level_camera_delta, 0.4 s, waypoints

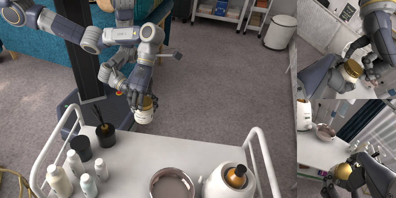R -14 553 562, -1 100 0, -38 0 -93, 51, tips 26 12 125, 22 80 125, 4 76 125, -10 42 56, -22 42 51. L -10 590 562, 22 26 -94, -97 3 -22, 62, tips 17 -9 125, 19 -86 125, 3 -86 125, -12 -84 122, -27 -79 109. Camera 1287, 1 69 72, 100 -1 0

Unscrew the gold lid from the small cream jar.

R501499500500495499485t489557474i499468491m501474490r500500500l500500500 L498500500499502500485t501443479i500534493m501520496r501508499l500499500
